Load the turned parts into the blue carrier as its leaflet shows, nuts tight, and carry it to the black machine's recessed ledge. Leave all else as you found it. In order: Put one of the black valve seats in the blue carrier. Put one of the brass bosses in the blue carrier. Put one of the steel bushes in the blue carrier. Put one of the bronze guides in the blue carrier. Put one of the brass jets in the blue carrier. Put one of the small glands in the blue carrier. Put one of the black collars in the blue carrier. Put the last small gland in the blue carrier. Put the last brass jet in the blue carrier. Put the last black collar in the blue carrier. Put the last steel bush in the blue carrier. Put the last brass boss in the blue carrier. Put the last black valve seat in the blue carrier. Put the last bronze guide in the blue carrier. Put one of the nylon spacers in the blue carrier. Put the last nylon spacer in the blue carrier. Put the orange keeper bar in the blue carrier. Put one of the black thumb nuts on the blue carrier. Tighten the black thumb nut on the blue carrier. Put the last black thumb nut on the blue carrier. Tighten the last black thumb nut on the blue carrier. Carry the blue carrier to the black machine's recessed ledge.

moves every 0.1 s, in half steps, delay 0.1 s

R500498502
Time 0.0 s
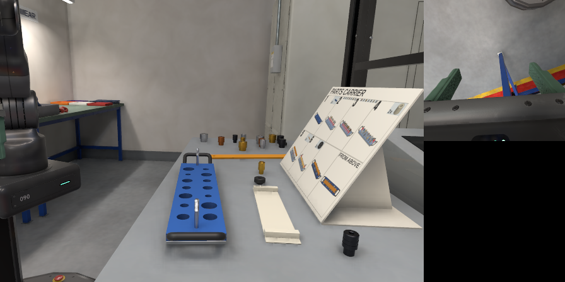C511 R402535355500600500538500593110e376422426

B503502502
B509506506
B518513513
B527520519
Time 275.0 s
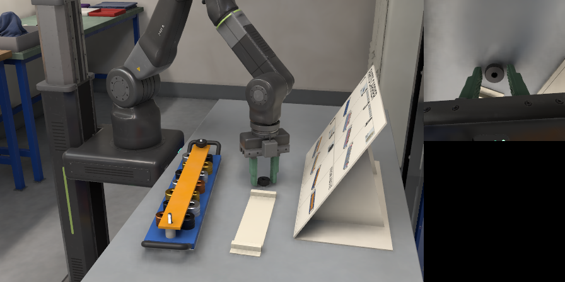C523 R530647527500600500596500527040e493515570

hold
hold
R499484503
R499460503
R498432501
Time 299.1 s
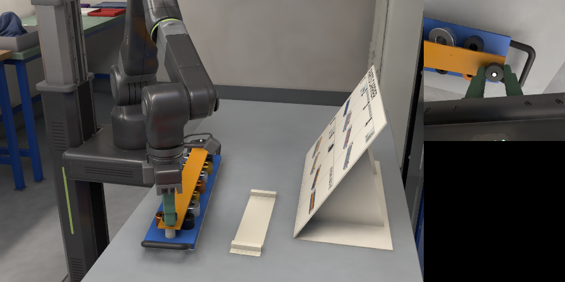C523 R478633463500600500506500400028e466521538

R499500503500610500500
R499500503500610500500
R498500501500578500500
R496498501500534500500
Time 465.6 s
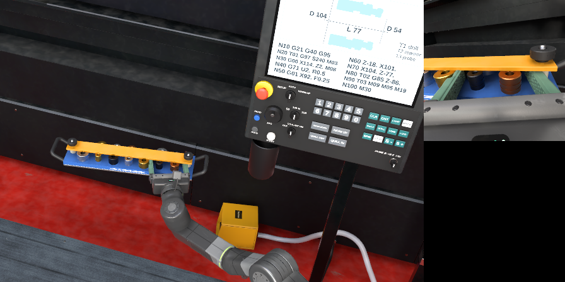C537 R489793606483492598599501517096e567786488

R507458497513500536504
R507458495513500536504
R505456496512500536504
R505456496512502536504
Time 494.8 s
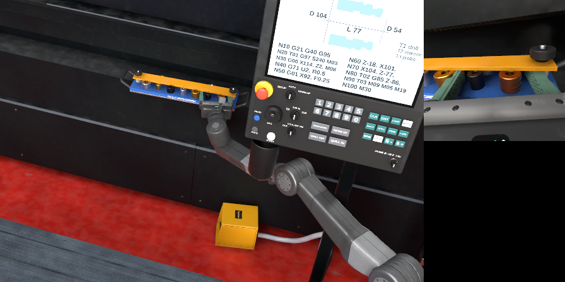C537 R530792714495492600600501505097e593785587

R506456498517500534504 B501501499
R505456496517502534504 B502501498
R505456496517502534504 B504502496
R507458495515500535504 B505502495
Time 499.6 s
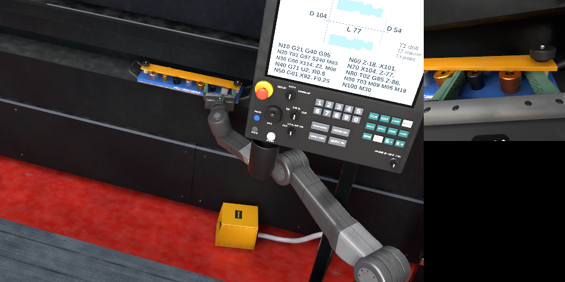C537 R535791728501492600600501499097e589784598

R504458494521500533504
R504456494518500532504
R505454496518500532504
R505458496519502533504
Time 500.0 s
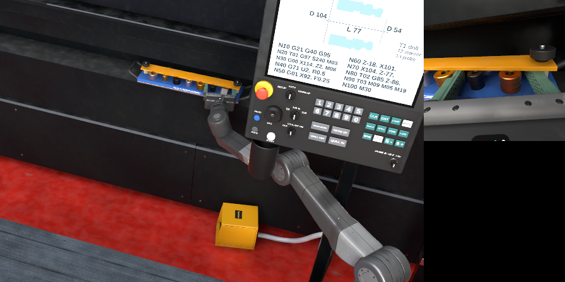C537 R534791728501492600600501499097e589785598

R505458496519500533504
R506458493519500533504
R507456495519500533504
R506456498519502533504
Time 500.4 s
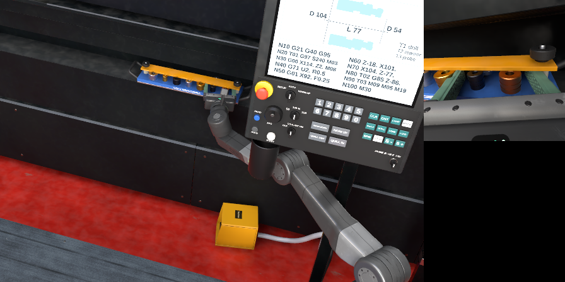C537 R534792728501492600600501499097e589784598

R506458498518502532504
R504460494518500532504
R504458494519500533504
R505454496519500533504
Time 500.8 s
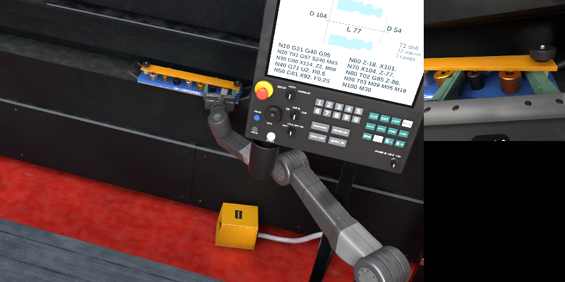C537 R534792728501492600600501499097e589784598

R505456496519502533504
R505456496521502533504
R504458494521500533504
R506458493518500532504
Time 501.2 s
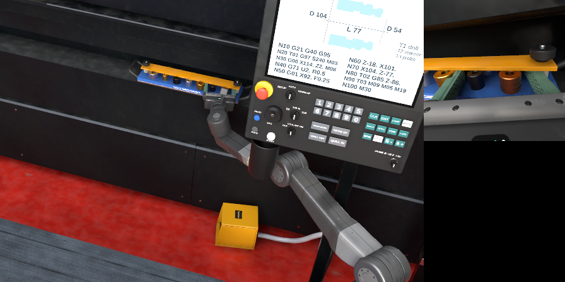C537 R534792728502491600600502498097e589786598

R505456496518500532504
R506458498519502533504
R505458496519500533504
R506456493519500533504
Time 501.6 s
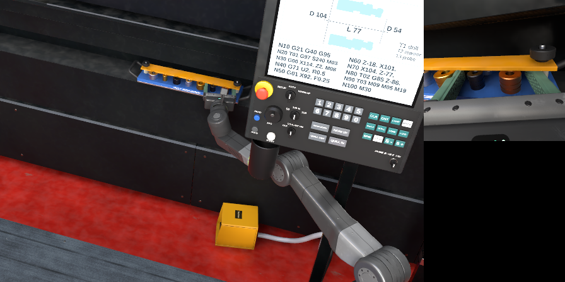C537 R534792728502492600600501498097e589786598

R504456494519500533504
R506456498519502533504
R506460498518502532504
R505458496518500532504
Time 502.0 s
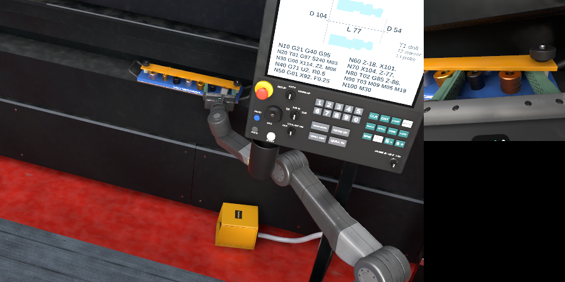C537 R534792728502492600600502498097e589785598

R504456494518500532504
R504456494519500533504
R507458495519500533504
R505458496519500533504
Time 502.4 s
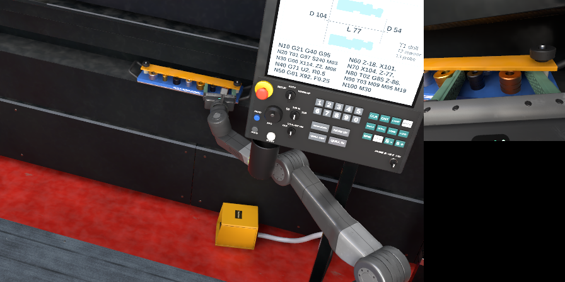C537 R534792728501492600600501499097e589785598

R505456496519502533504
R505458496519502533504
R505458496520502531504
R505456496520500531504
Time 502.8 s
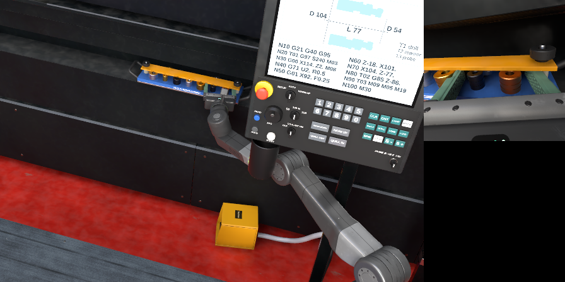C537 R535792728502492600600501499097e589785598

R505456496519500533504
R505456496519500533504
R504496494500500500504
R504498494500500500504
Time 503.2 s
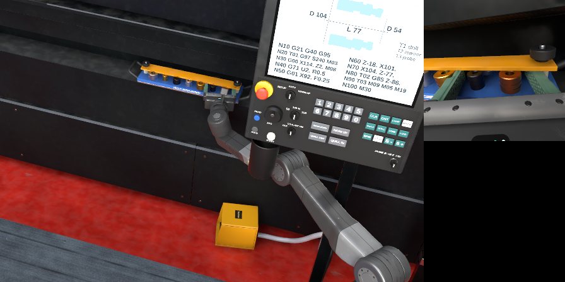C537 R535792728501493600600500499097e589785598

hold
hold
hold
hold
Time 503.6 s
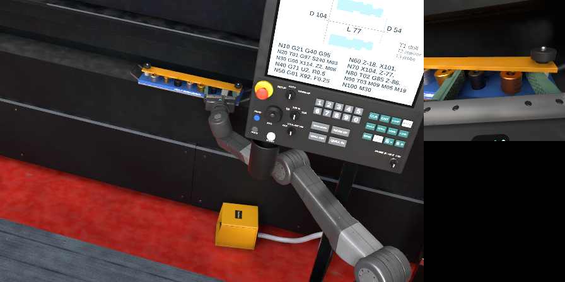C537 R535794728501495600600500499097e589784598

hold
R499478496508500503503
R499480496508500503503
R499480496508500503503
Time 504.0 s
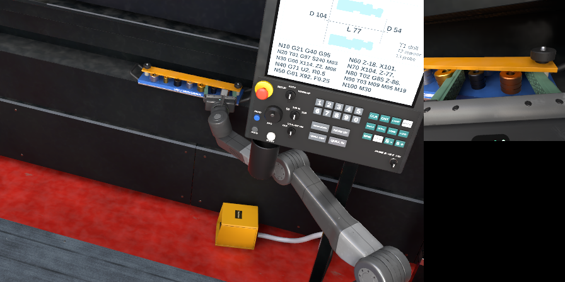C537 R535794728501495600600499498097e589784598

R499480498508500503503
R499480498506500504503
R499480496506500504503
R499480496508500503503
R499480496508500503503
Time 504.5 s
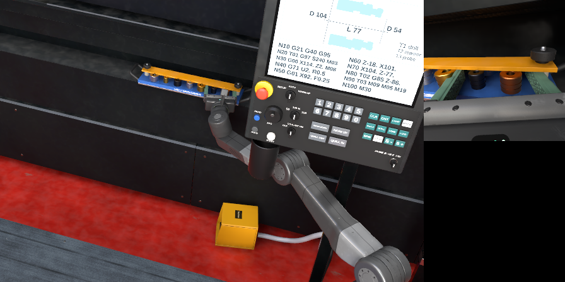C537 R535794728502495600600500498097e589784598

R499480496506498504503
R499480496505498502503
R499478496508500503503
R499480498508500505503
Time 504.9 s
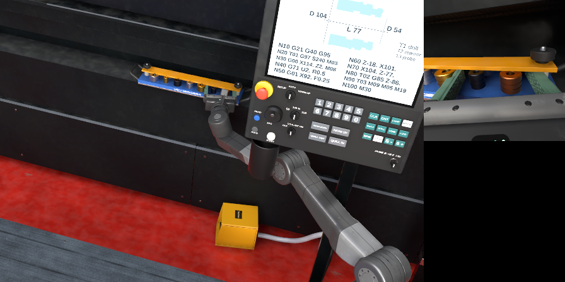C537 R535794728501495600600499499097e589784598

R499478498507498508503
R499474498508498510503
R499470496509500514503
R499468496512500519503
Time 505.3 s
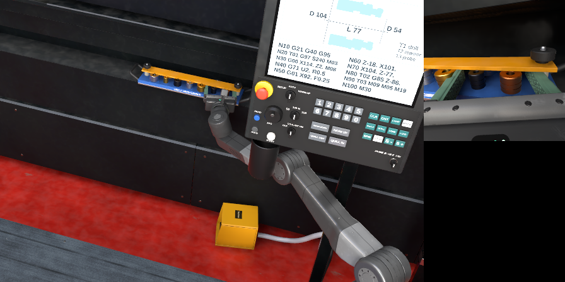C537 R535794728501494600600500499097e589784598

R499464498511500524503
R502460499512498525503
R503460497515498528503
R504458499516500530503
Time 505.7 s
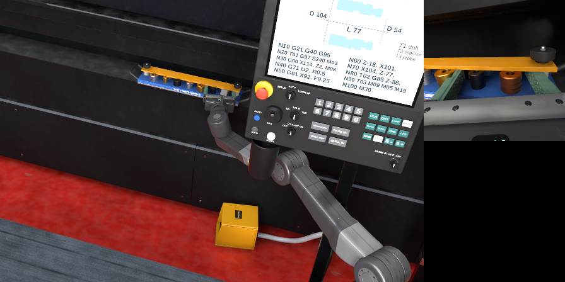C537 R535794728502495600600501498097e589783597

R503458503516500530503
R506458504516502530503
R508458505518502532503
R510460505518502532503
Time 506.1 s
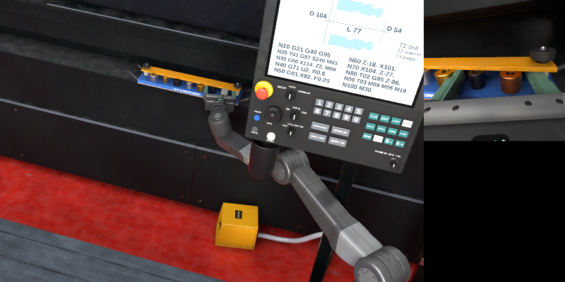C537 R535794728501496600600501499097e589783597

R512460504518502532503
R515458505518504532503
R514458503518504530503
R511458502518502530503
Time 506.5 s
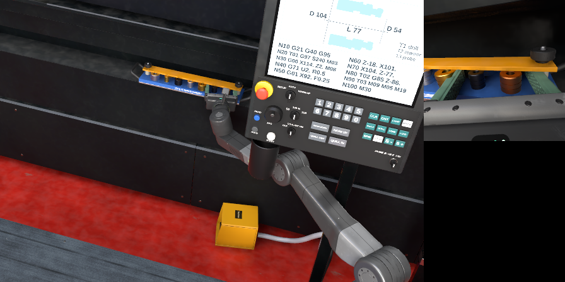C537 R536794730502496600600501498097e589786598

R511460500518500532503
R510462498518502532503
R509460496518504530503
R506462493518504530503
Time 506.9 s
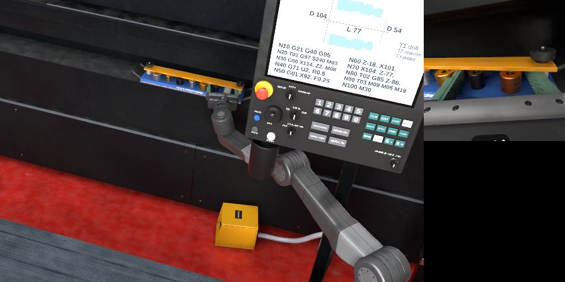C537 R537794731501496600600501499097e590787599

R504462494517502528503
R505466496514502527503
R503470497513502523503
R503476497512502521503
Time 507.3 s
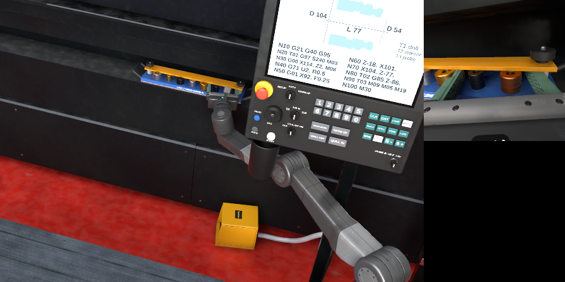C537 R538794731502496600600501498097e590787599

R502480495509502518503
R502484495505502513503
R502488495504502509503
R501494497503500507503
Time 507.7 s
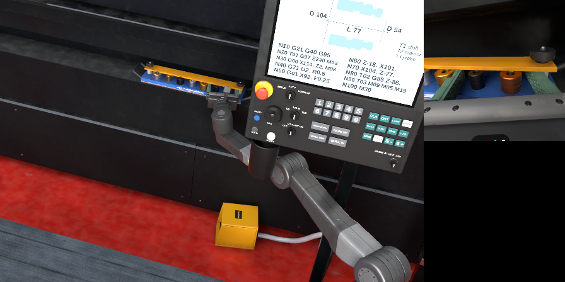C537 R538794731502498600600501498097e589789599

R501496497501500504503
R500498496501500502503
R500502496500500500503
R500502496500500500503
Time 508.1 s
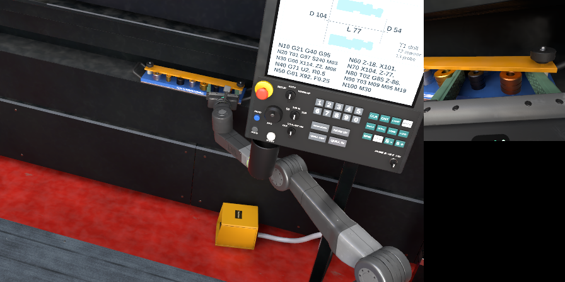C537 R538794732502500600600501498097e589791599

R500504496499500498503
R500504496499500498503
R500504496499500498503
R500504496499500498503
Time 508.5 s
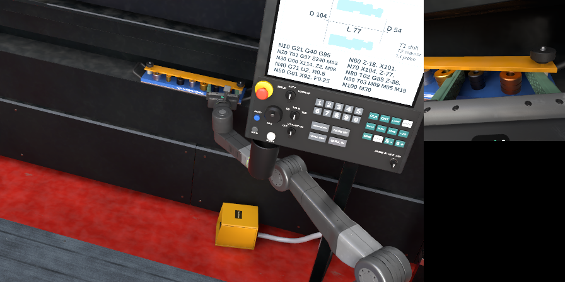C537 R538794732502500600600501498097e589792599

R500504496499500498503
R500504496499500498503
R500504496499500498503
R500504496499500498503
R500504496499500498503
R500504496499500498503
R500504496499500498503
R500504496499500498503
R500504496499500498503
R500504496499500498503
R500504496499500498488
R500506496
R500508496
R500510496
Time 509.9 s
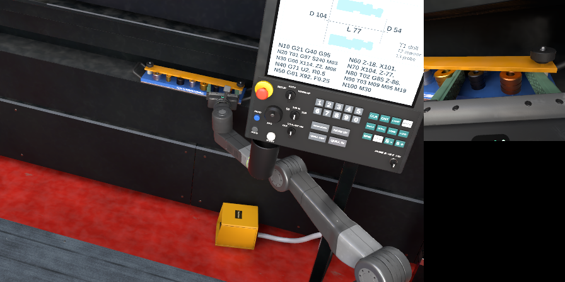C537 R538794732502500600600501498094e589792599

hold
R501510497
hold
hold
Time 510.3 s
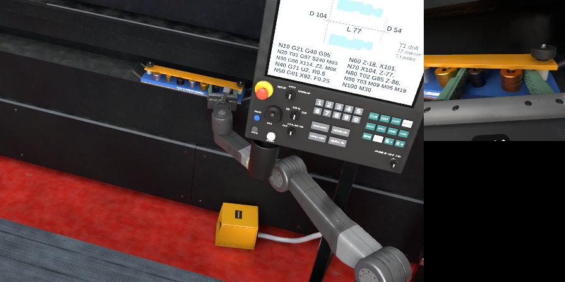C537 R538795731502500600600500498085e588792599

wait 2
B498499501
B488496506
B473492514
B459487522
